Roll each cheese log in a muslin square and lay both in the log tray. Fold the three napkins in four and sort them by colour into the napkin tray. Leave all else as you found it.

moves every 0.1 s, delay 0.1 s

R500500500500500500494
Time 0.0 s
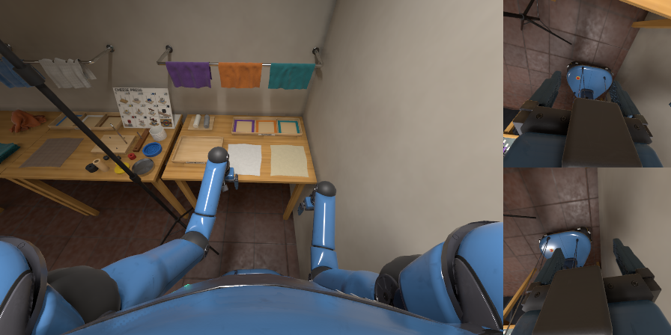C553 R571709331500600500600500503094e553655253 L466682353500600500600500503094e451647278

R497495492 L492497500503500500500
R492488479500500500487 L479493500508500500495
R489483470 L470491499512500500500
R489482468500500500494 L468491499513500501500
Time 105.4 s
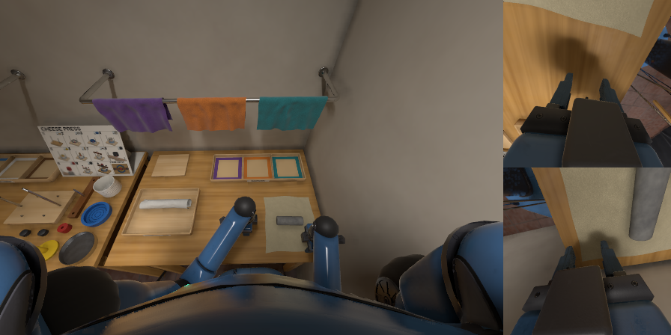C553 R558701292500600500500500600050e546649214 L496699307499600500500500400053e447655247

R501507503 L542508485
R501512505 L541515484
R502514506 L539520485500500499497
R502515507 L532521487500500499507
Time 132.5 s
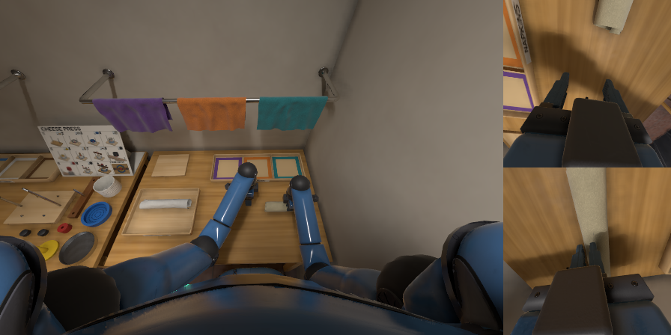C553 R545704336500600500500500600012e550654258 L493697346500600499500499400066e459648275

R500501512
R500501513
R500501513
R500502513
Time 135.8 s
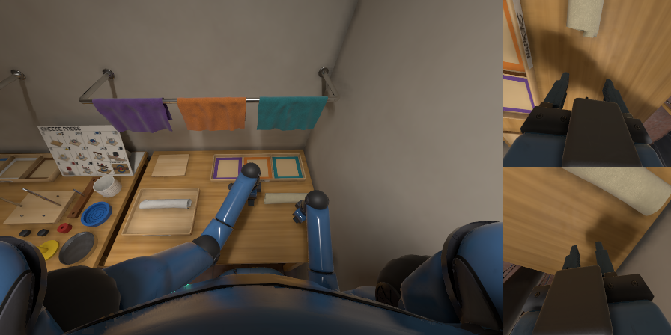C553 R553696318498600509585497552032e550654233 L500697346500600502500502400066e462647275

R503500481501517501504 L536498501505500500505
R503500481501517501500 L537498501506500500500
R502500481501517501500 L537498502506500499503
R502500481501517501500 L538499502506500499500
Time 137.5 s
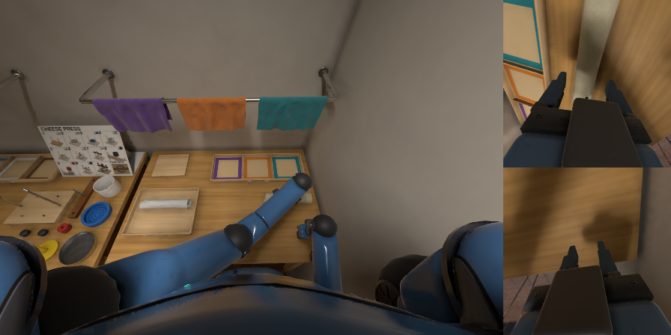C553 R555696300500599514600500500039e548649213 L545696349500597525500525403076e486635280

L500507502500500500497
L500512504500500500507
L500515505501500500504
L500516505
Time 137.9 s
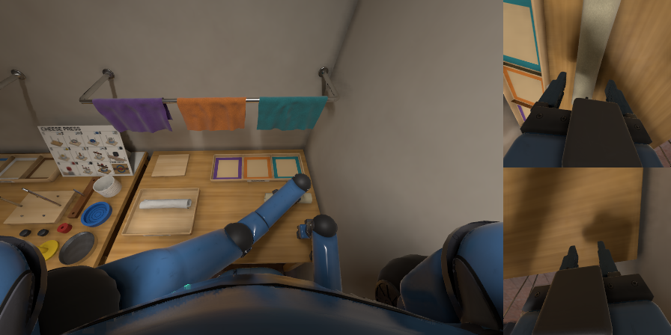C553 R555696300500599514600500500039e548649213 L545700350500597525500525403073e487633282

L500517505
L500517505
L500516505
L500513504
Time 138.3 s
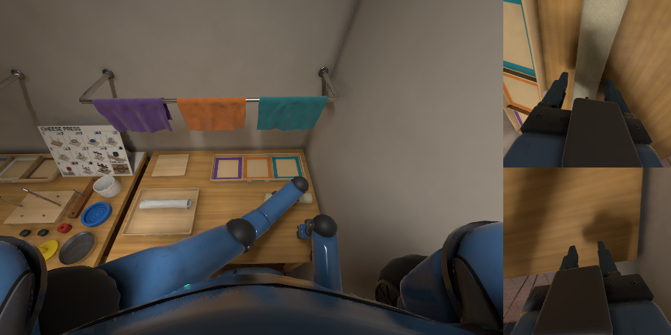C553 R555696300500599514600500500039e548649213 L545707352499597525500525403070e489630285

L500508503
L500504501500501500503
hold
hold
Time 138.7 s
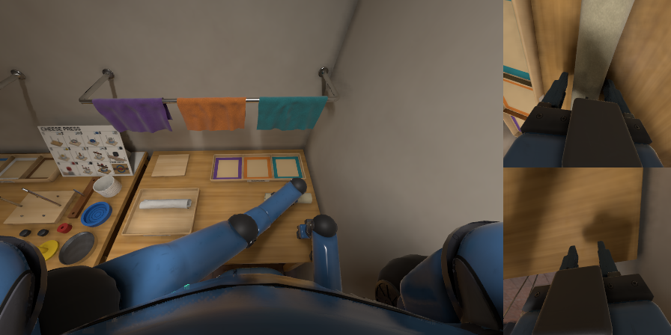C553 R555696300500599514600500500039e548649213 L545711353500597525499525403071e490629286

L500499499500500500492
hold
L500500500
hold
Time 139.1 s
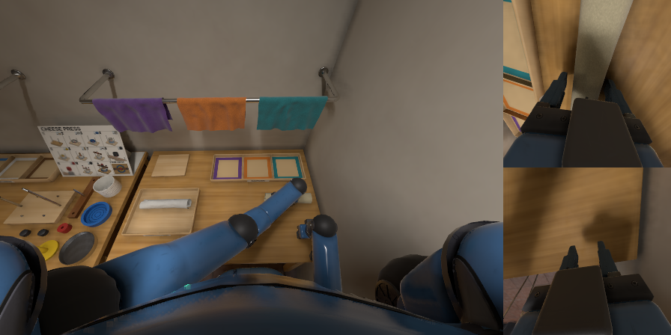C553 R555696300500599514600500500039e548649213 L545711353500597525499525403070e490629286

L500500500500499500492
hold
L500499500500500500492
hold
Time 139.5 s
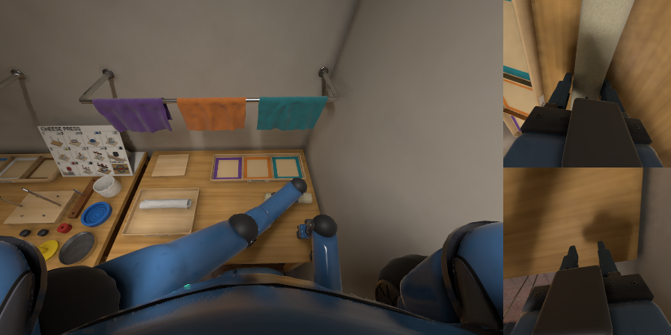C553 R555696300500599514600500500039e548649213 L545711353499597525500525403056e490628286

L499500500500500500492
hold
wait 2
L500500499500500500492
hold
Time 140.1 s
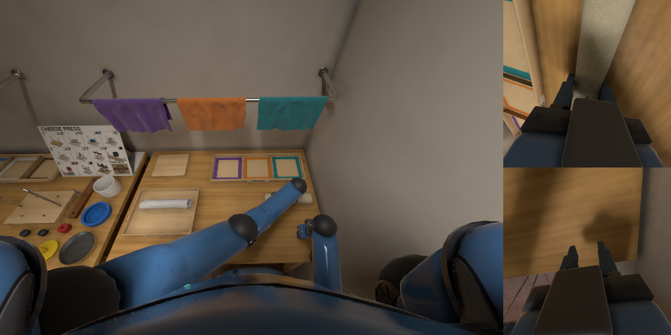C553 R555696300500599514600500500039e548649213 L545710353500597526500526403046e490629286

L500496500
L499490499
L499482499
L497477498
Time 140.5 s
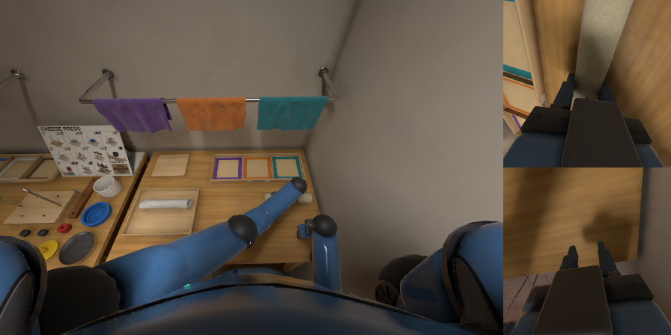C553 R555696300500599514600500500039e548649213 L545708353500597525500525403046e488631284

L492475496
L486478493
L480483492
L476488492
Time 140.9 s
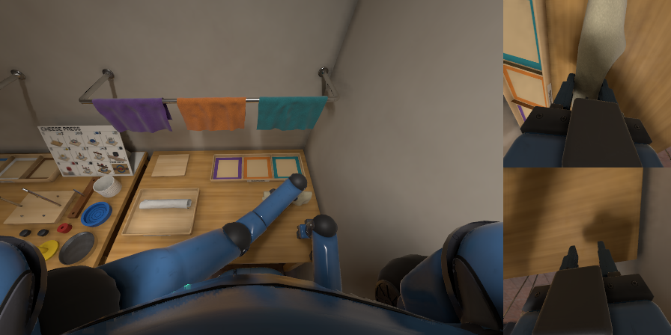C553 R555696300500599514600500500039e548649213 L541699351500597526500526403046e484636281

L475493492
L476495493
L482497494
L488499496
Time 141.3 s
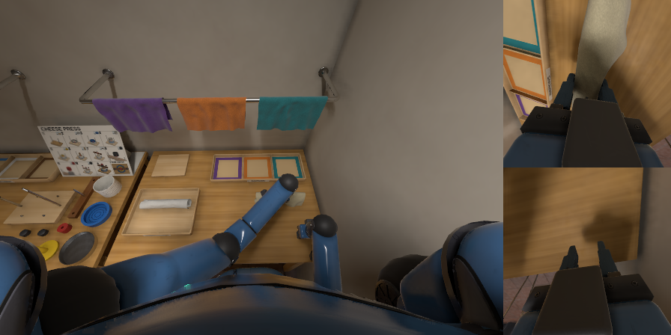C553 R555696300500599514600500500039e548649213 L531695348500597525500526403046e475643275

hold
hold
hold
L500499500
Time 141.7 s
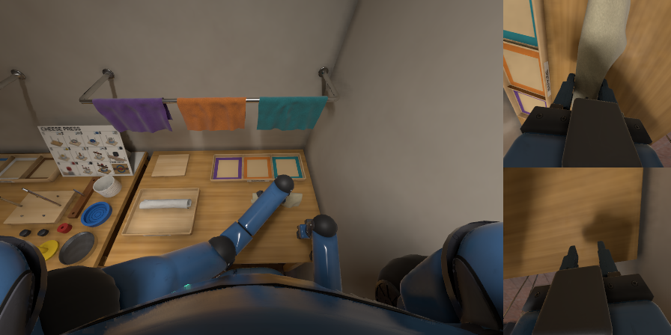C553 R555696300500599514600500500039e548649213 L528695347499597525500525403046e473644274

hold
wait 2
L496499499
L492498498
L485498496
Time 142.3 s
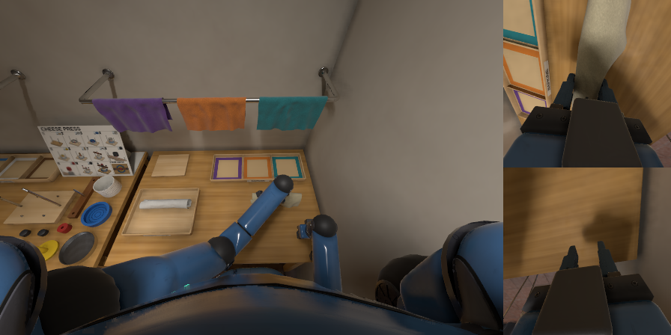C553 R555696300500599514600500500039e548649213 L526695346500597525500525403046e472645273

L477498494
L469498493
L464498493
L461498493
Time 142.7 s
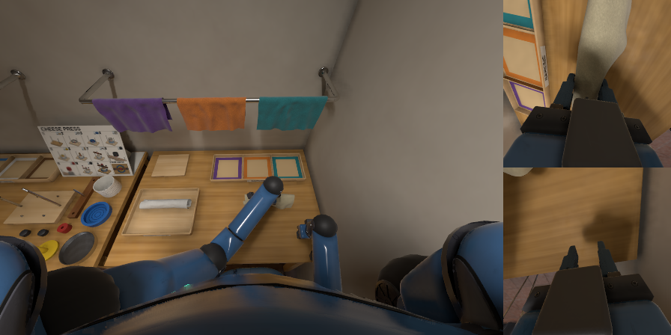C553 R555696300500599514600500500039e548649213 L516695344500597525500525403046e466648269

L460498492
L459499493
L459499493
L459498493
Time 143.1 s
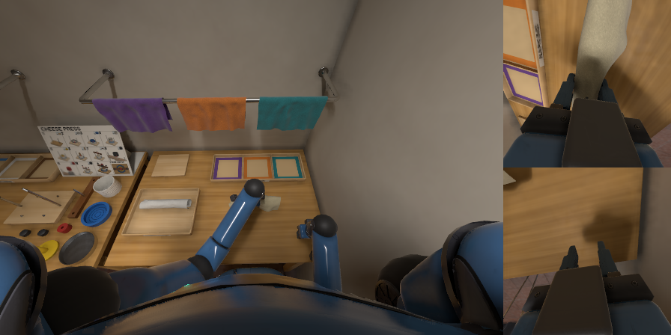C553 R555696300500599514600500500039e548649213 L496694341500597525500525403046e454653259

L460497493
L460498493
L460499493500499500500
L460499493
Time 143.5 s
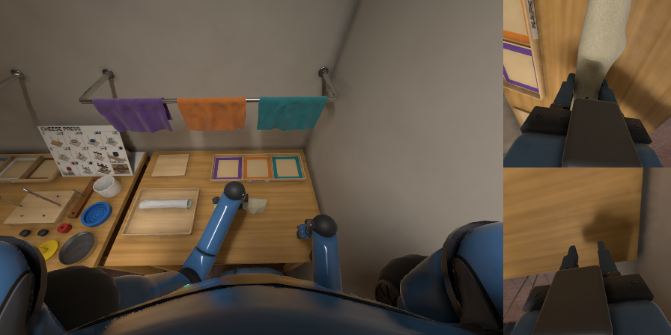C553 R555696300500599514600500500039e548649213 L480694338500597525500525403046e448654253

L459499493
L459499494
L459499495
L460499495
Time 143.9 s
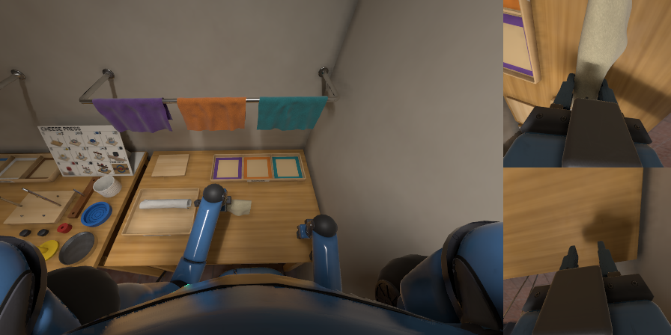C553 R555696300500599514600500500039e548649213 L460693335500597525501525403046e443655244

L459499495
L459499494
L459499495
L459500496500499501500
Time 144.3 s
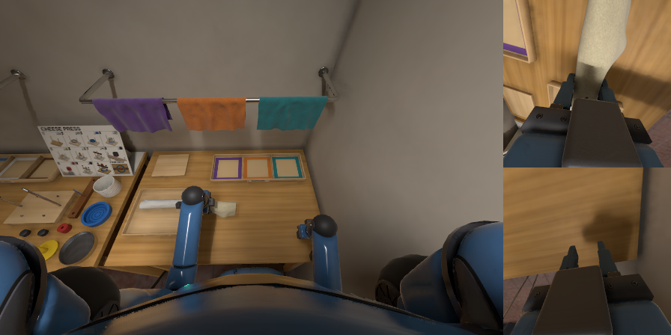C553 R555696300500599514600500500039e548649213 L442693333500597525501525403046e443655240

L459499496
L459499496
L460499496
L460499495
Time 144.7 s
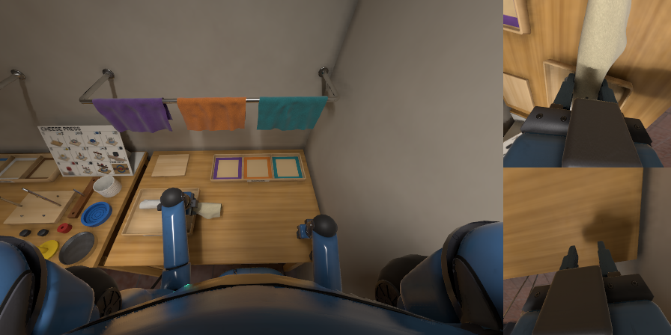C553 R555696300500599514600500500039e548649213 L424693331500597525501525403046e444655241

L460499495
L459499495
L459499496
L459500495
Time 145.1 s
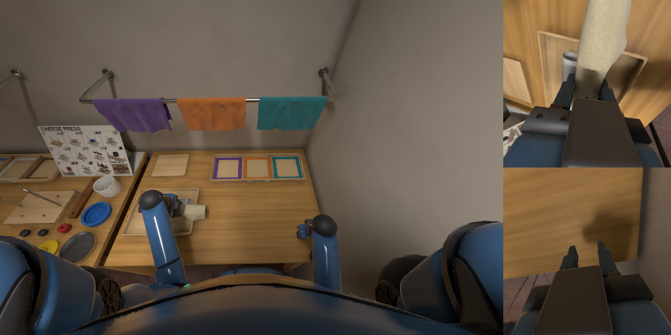C553 R555696300500599514600500500039e548649213 L406693329500597526501526403046e442655245

L459500495
L459501496
L462503498500499501500
L472510499
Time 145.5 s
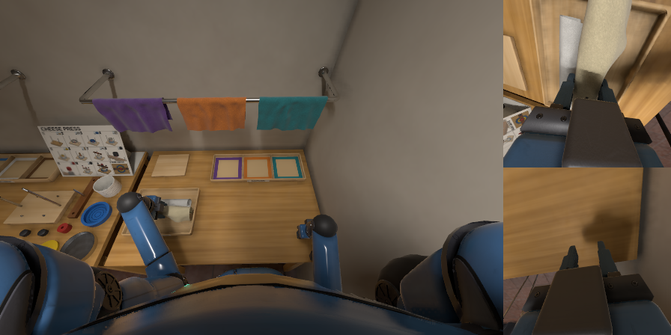C553 R555696300500599514600500500039e548649213 L390694328500597526502526403046e438655249

L483516500
L491514500
L495509500
L498505499
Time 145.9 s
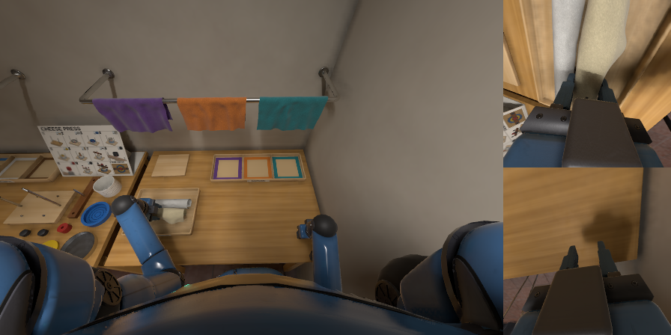C553 R555696300500599514600500500039e548649213 L383701328499597525502525403046e435654252

L500504499
L500507499
L500510499
L501510497
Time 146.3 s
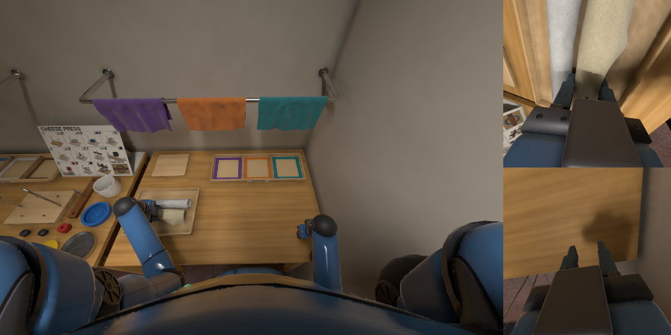C553 R555696300500599514600500500039e548649213 L382704327499597525502525403046e435654252

L501508494
L501506491
L500504489
L500503488
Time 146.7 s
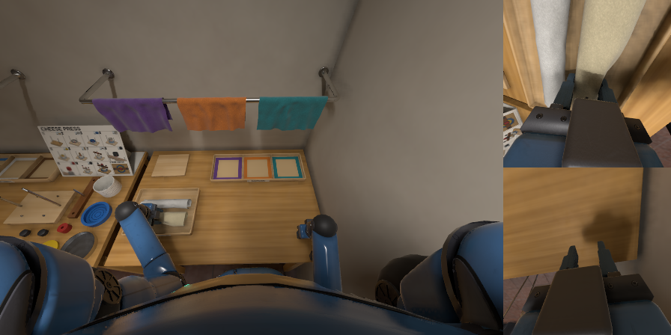C553 R555696300500599514600500500039e548649213 L383707324499597526502526403046e437655249

L500503488
L500503492
L500502496
L501501498
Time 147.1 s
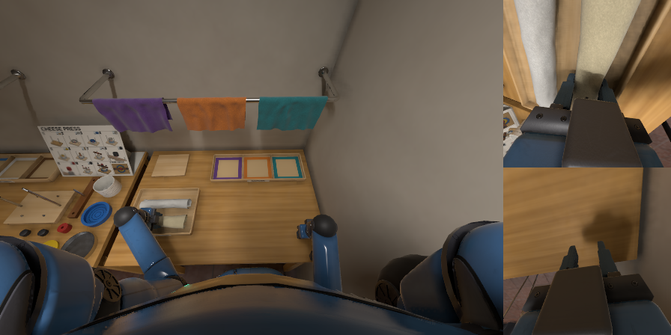C553 R555696300500599514600500500039e548649213 L382709321499597526502526403046e438655247

hold
hold
hold
L500499500499500500518
L500498500
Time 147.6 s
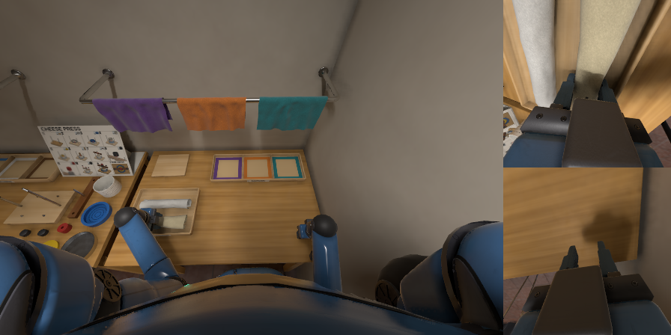C553 R555696300500599514600500500039e548649213 L383709320499597525502525403046e438655247

L500498500
hold
hold
L500499500
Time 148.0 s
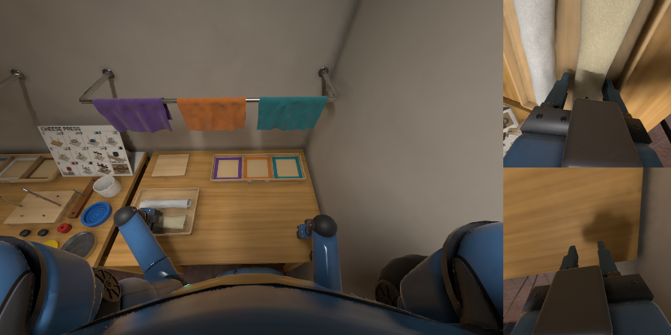C553 R555696300500599514600500500039e548649213 L383708320499597525502525403064e438655247

hold
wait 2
L500496499
L500492497
L501485494
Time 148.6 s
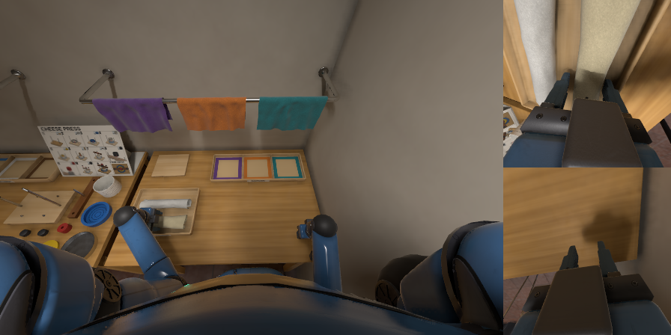C553 R555696300500599514600500500039e548649213 L383707320499597525502525403064e438655247

L502479493501500499503
L504473495502500500500
L508471499504500500495
L519476504505500500500
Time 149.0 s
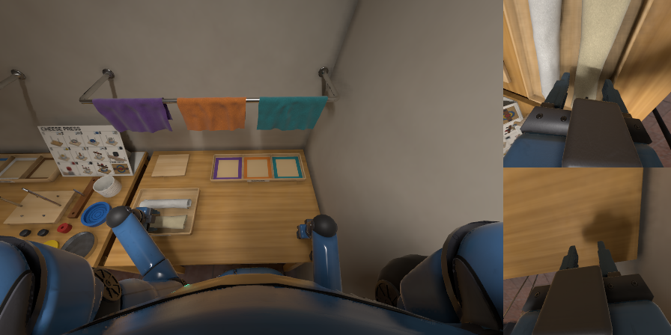C553 R555696300500599514600500500039e548649213 L384697318499596527502527404064e440655245

L529484508506501500493
L534489510506501500500
L536491510506500500492
L536492509507500499500
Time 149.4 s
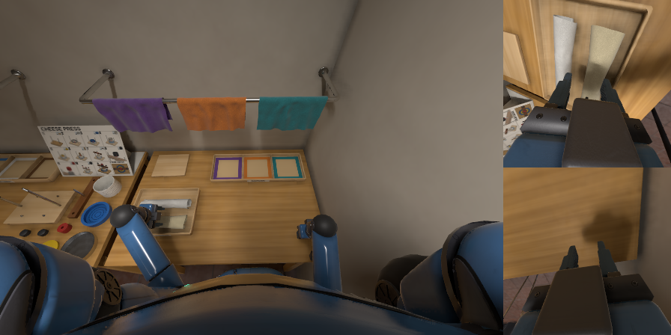C553 R555696300500599514600500500039e548649213 L395691321499594534501534406057e445655240

L535492509508501499496
L535493509508501500500
L535493509508501500497
L535494509508501500500
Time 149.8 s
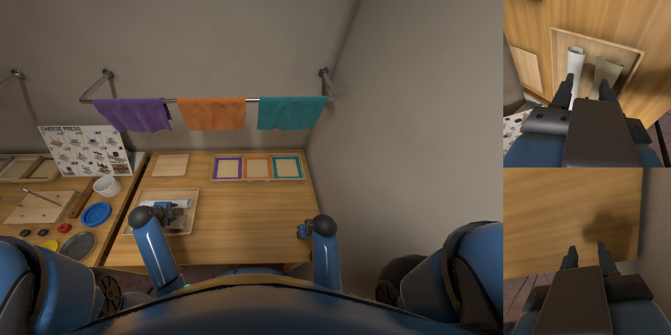C553 R555696300500599514600500500039e548649213 L410687325499590544501544410050e450654231

L535495509507501500500
L531496508506501499500
L525497506505500499500
L517498505504500500500
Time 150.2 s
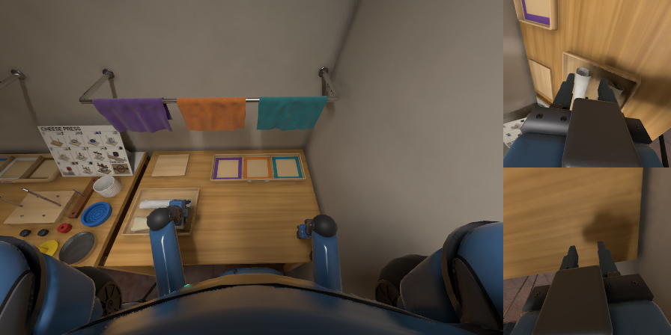C553 R555696301500599514600500500039e548649213 L426685329500584554500554416047e449652221

L511499502503501500503
L505500501
hold
L500500500500500500495
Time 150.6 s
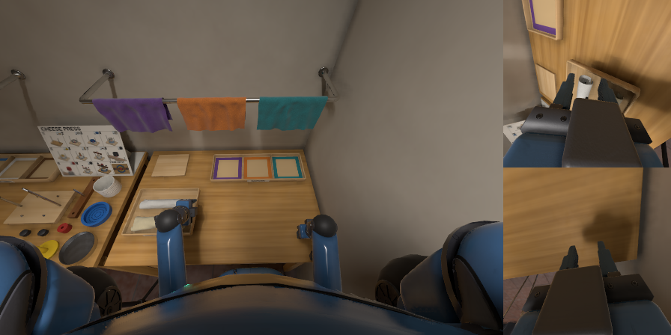C553 R555696300500599514600500500039e548649213 L431685330500582557500557418049e448652220

hold
hold
L500499500500500500504
hold
hold
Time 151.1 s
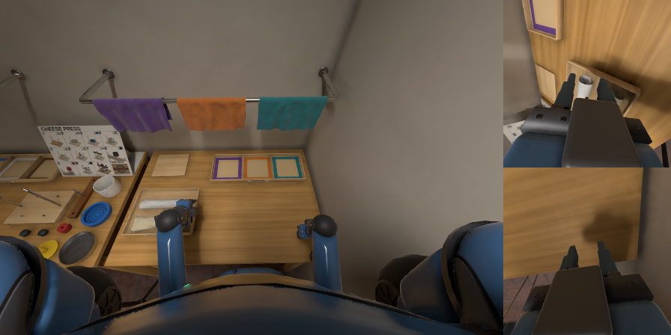C553 R555696300500599514600500500039e548649213 L431685330500582557500557418044e448652220

hold
R500497500 L500498500
R500491500e500491500 L500491500e500491500
R500483500e500482499 L500483500e500482500
R500478500e500478500 L500479500e500478501
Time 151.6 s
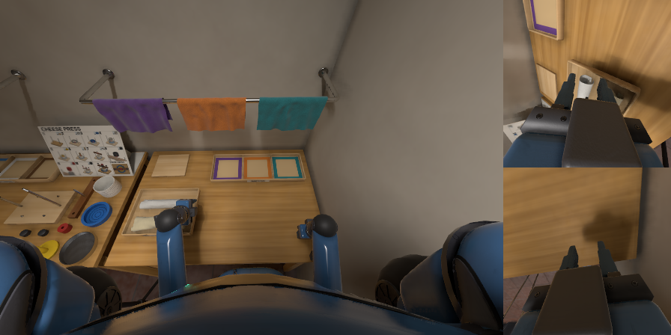C553 R555696300500599514600500500039e548648213 L431684330500582557500557418044e448651220

R500479499e500479500 L500479500e500479500
R500483500e500481499 L500483500e500481500
R500491500e500488499 L500491500e500488500
hold
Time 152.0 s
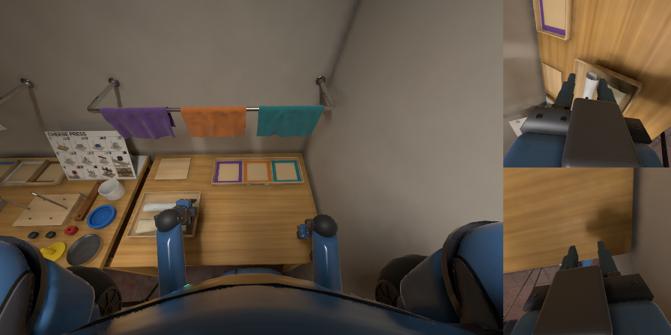C553 R555696301500599514600500500039e548649213 L431685330500582557500557418044e448652220

hold
hold
hold
R500499501501501500500 L501499500
R500499503501503501500 L502499501501500500500
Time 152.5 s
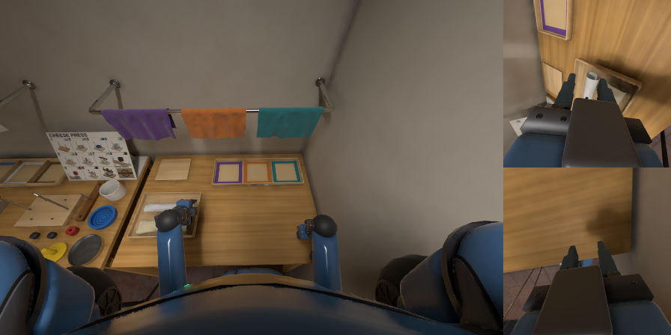C553 R555696300500599514600500500039e548649213 L431685330500582557500557418044e448652220

R499498506502506504500 L504499503502500500500
R499498510504509506500 L506499504503500500500
R498497512506511507500 L507499504504500500500
R498496513506513507500 L508499504504500500500
